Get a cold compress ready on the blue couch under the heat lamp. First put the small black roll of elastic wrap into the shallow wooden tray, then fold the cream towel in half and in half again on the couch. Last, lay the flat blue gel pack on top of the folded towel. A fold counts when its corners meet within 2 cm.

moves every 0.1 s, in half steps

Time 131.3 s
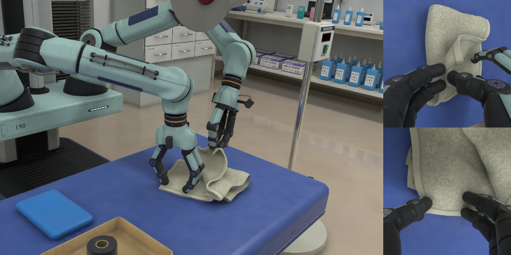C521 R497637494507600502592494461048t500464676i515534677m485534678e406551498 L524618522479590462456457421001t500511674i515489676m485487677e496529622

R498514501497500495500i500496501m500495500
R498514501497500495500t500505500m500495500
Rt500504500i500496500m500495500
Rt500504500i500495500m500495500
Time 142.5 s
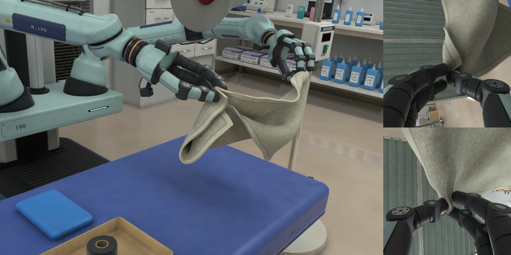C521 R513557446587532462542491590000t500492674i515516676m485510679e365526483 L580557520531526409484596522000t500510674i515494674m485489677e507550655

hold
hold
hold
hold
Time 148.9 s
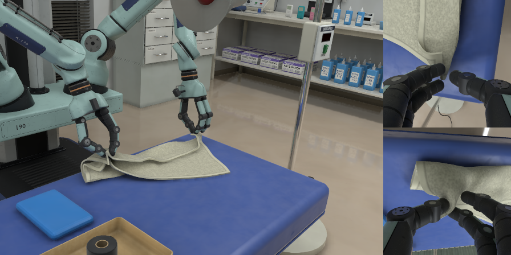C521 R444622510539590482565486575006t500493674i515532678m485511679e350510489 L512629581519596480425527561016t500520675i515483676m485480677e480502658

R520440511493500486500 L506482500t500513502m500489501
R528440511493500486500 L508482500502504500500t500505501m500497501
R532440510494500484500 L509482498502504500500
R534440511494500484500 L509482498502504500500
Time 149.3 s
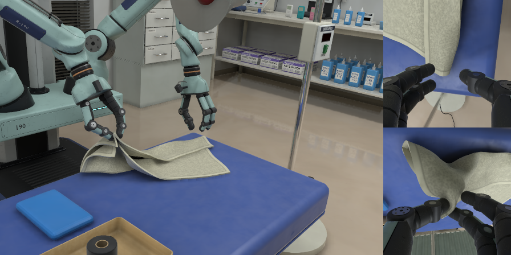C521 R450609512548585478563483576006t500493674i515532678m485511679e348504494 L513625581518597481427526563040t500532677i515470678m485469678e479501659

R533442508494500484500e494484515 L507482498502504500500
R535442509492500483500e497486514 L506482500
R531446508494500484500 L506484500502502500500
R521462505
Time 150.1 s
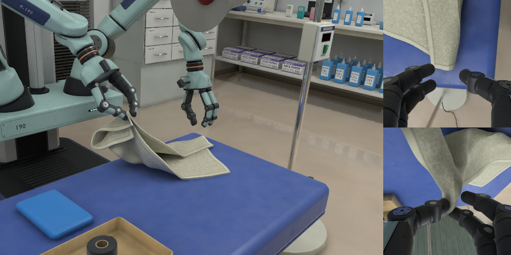C521 R458595514559577474561479577006t500494674i515532678m485512679e347500498 L515621581517597482428525565040t500532677i515470678m485470679e478500660

hold
hold
hold
hold
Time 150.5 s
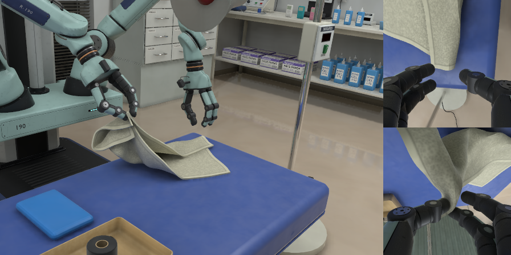C521 R458595514559577474561479577006t500494674i515532678m485512679e347500498 L515621581517597482428525565040t500532677i515470678m485470679e478500660

hold
hold
hold
hold
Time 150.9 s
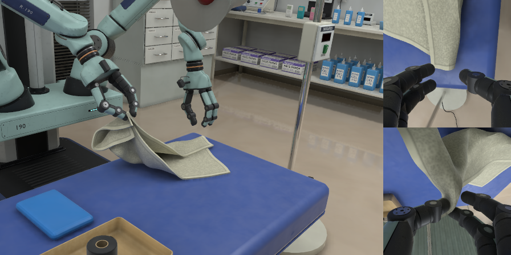C521 R458595514559577474561479577006t500494674i515532678m485512679e347500498 L515621581517597482428525565040t500532677i515470678m485470679e478500660

hold
hold
hold
hold
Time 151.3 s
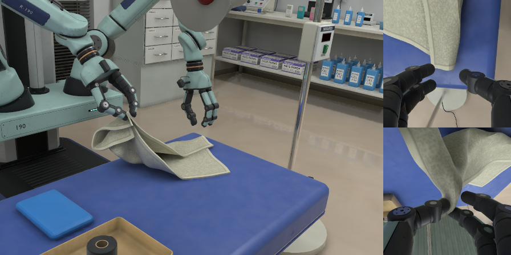C521 R458595514559577474561479577006t500494674i515532678m485512679e347500498 L515621581517597482428525565040t500532677i515470678m485470679e478500660

hold
hold
L500504492504524501500t500503500i500497500m500497500e516516504
L502506484508548500500i500496500e526526502
L502510482508558500500e529530499
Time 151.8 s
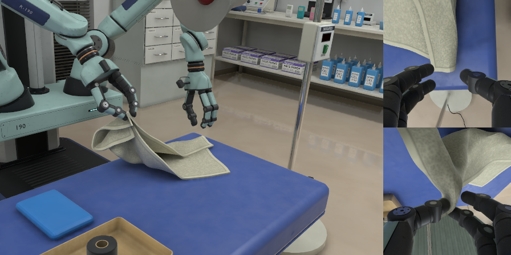C521 R458595514559577474561479577006t500494674i515532678m485512679e347500498 L515622579514597482440523577044t500534677i515468678m485468679e481503660

L501508480508558500500e528528495
L501508482508558500500e527530492
L501508480509558498500e526530488
L501508480509558498500
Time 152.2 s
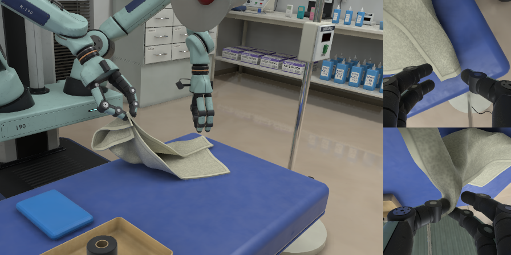C521 R458595515559577474561479577006t500494674i515532678m485512679e347500498 L515624576507598483477518596046t500535677i515466678m485467679e486509659

L501508480510558501500
L501508480510558501500
L501508480509558498500
L501508480509558498500
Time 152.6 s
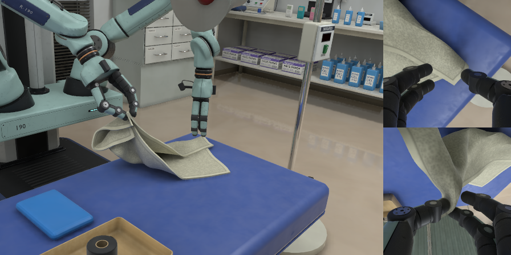C521 R458595514559577474561479577006t500494674i515532678m485512679e347500498 L515625571501599489519511598046t500535677i515466678m485467679e491514654

L501508480508558500500
L501510480508558500500e519528472
L501516482509556498500e520528470
L500530485506542500500
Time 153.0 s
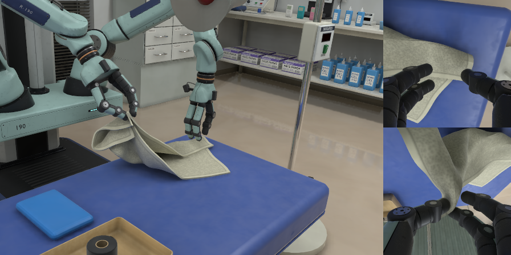C521 R458595514559576474561479577006t500494674i515532678m485512679e347500498 L515628568498600495557505582046t500535677i515466678m485467679e495520648

L499542489504526499500
L501544496502512499500
L500536498
L500520500500502500500
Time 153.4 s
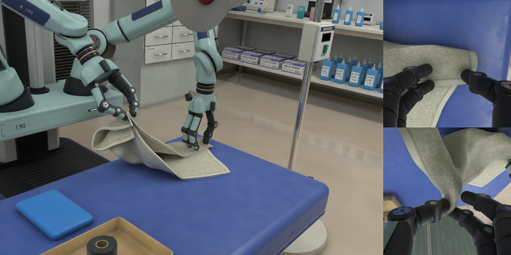C521 R458595514559577474561479577006t500494674i515532678m485512679e347500498 L515636566498600498567503575046t500535677i515466678m485467679e498525644

hold
Lm500499500
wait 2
Lm500499500
Lt500496500i500504500m500504500
L500506502498498501500t500495500i500505500m500505500
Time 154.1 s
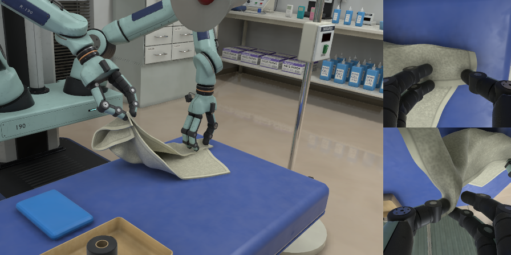C521 R458595514559576474561479577006t500494674i515532678m485512679e347500498 L515636566498600497567503574045t500534677i515467678m485467678e498525644

L500506502497498503500t500495500i500505500
Lt500495500i500505500m500505500
Lt500495500i500505500m500505500
Lt500495500i500505500m500505500
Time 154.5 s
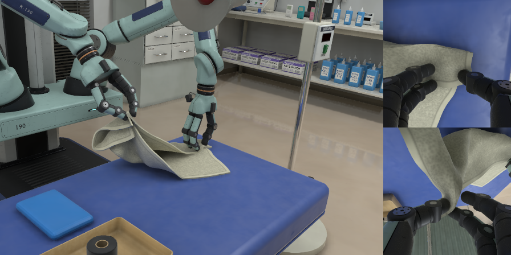C521 R458595514559576474561479577006t500494674i515532678m485512679e347500498 L515636566496600496567505574036t500529677i515471678m485471678e498525645

Lt500495500i500506500m500506500
Lt500495500i500506500m500506500
Lt500495500i500506500m500506500
Lt500495500i500507500m500506500
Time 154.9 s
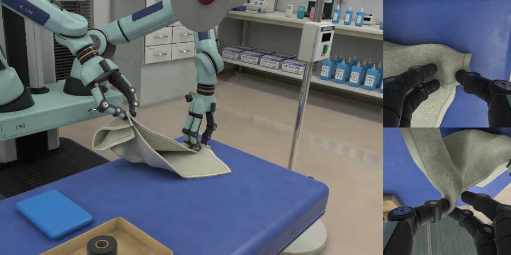C521 R458595514559576474561479577006t500494674i515532678m485512679e347500498 L515636566496600496567505574026t500524677i515475679m485477679e498525645

L500508502t500495500i500507499m500506499
L501508502498500500500t500495500i500507499m500507499
Lt500495500i500507499m500507499
Lt500495500
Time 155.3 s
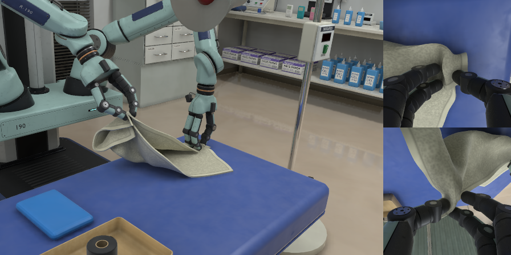C521 R458595515559576474561479577005t500494673i515532678m485512679e347500498 L515636566497600495567506574016t500519677i515480679m485482678e498525646

L500508502t500495500i500503500m500506500
Lt500500499i500501499m500506499
Lm500507499
L500508502500500502500t500489496i500510497m500509496
L501508504t500478491i500518494m500517493
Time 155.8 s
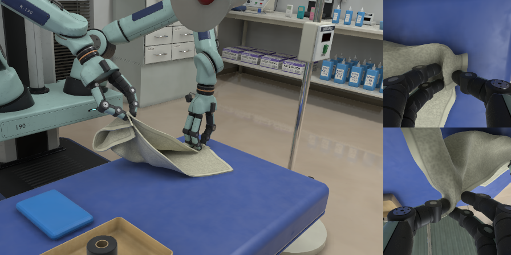C521 R458595514559577474561479577005t500494673i515532678m485512679e347500498 L515636566496600495567506574013t500518676i515481678m485485679e498526646

L501508504t500471486i500523490m500522489
Lt500475487i500519491m500521490
Li500518492
hold
L500506502
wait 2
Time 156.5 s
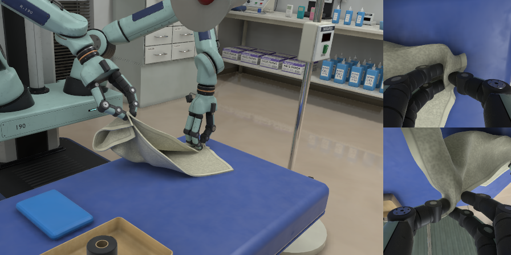C521 R458595514559576474561479577005t500494673i515532678m485512679e347500498 L515637566496600495567506574003t500513675i515487676m485487677e498526646

R493482496498502500500 L493470504493498494500
R484464492 L486432507487498486500
R475452492498502501500 L482408508484498482500e452426552
R476456488 L480408507486498482500e448430551
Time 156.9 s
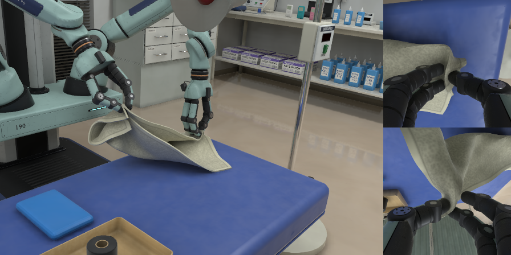C521 R454588513558576472562481576006t500494674i515532678m485512679e341495502 L512623567506599486567506574003t500513675i515487676m485487677e492516653

R480456491500502502500 L482410508485498484500
R477456492 L482408508484500483500
R477456494 L481410510483500485500
R476456496498500501500 L479412511485500486500
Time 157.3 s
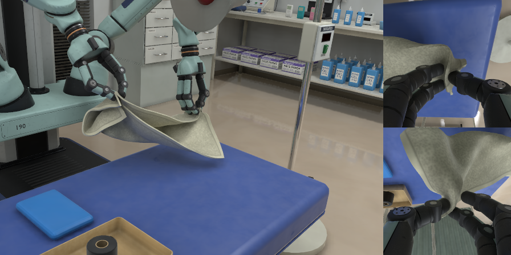C521 R450580512558577472563481576006t500494674i515532678m485512679e332489511 L509606568516596476567507573003t500513675i515487676m485487677e479501663

R476456498e463476542 L476412513485500486500
R477458502499500504500 L474416514486500488500
R477464502 L475426516488502491500
R481468503500498502500 L478434515489502493500
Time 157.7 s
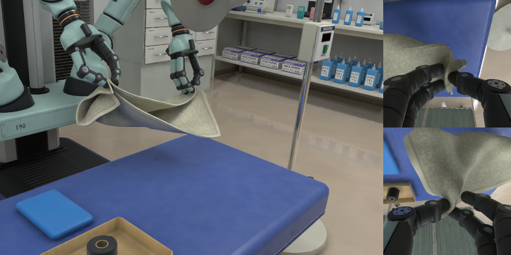C521 R445571512556577471563483576006t500494674i515532678m485512679e325484520 L504587572525591466569508572003t500512675i515487676m485487677e460488670

R483470504500498502500 L480442515491502496500
R484476504 L483452512493502496500
R489482503500500502500e488480557 L485464509495502497500
R489486503499498504500e495480561 L488470507495500497500
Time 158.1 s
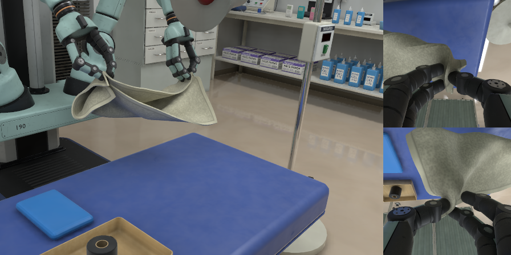C521 R442566513556578471562484577005t500494674i515532678m485512679e321479532 L500578574528588461570510571003t500512675i515487676m485487677e440479669

R489484503e496480565 L490468508495500497500
R487482503e495480569 L489462510493500496500
R486472505502498500500 L483452512491502496500
R482466506500498502500 L478442515491502494500
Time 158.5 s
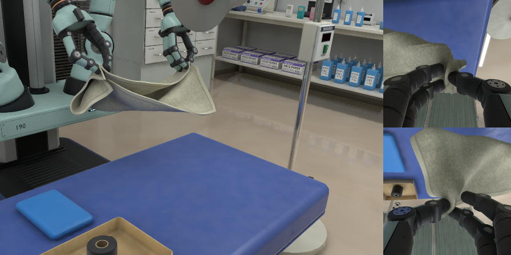C521 R439562514555579472561485578005t500494674i515532678m485512679e320475546 L497569576530585456570511570003t500512675i515487676m485487677e423474665

R480466505 L475432516489502493500
R476462506499498504500 L475424518487502493500
R480468507 L477436517489502493500
R489484503 L488468507
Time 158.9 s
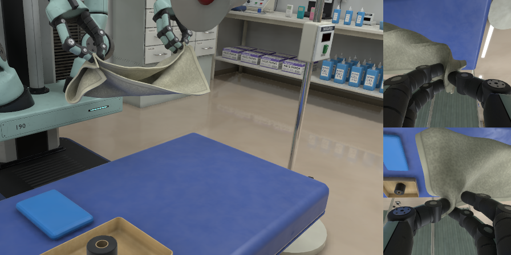C521 R435555515554579472560487579005t500494674i515532678m485512679e315475556 L492555579534579450572512568003t500512675i515487676m485487677e406474670

hold
hold
L500500500
hold
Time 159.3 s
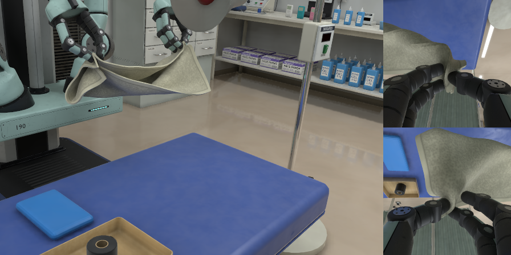C521 R435555515554580472560487579005t500494674i515532678m485512679e315475556 L492555579534580450572512568003t500512675i515487676m485487677e405474670

hold
hold
hold
hold
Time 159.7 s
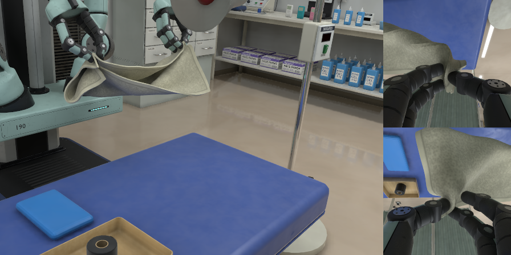C521 R435555515554580472560487579005t500494674i515532678m485512679e315475556 L492555579534580450572512568003t500512675i515487676m485487677e405474670

hold
hold
hold
hold
